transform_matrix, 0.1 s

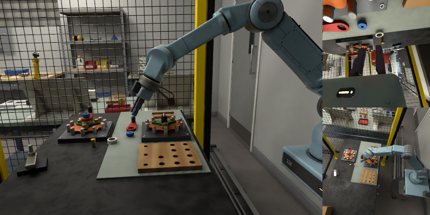R 734 -51 99, 49 8 -87, -16 99 0, 26. Base. Camera 683 694 318, -5 -96 -27, -100 6 -3
matrix: -0.858 -0.155 0.490 0.734 -0.134 0.988 0.079 -0.051 -0.496 0.002 -0.868 0.099; gripper: 0.026
base: 0.000 0.000 0.000

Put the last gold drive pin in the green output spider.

matrix: -0.856 -0.072 0.512 0.764 -0.064 0.997 0.033 -0.037 -0.513 -0.005 -0.859 0.090
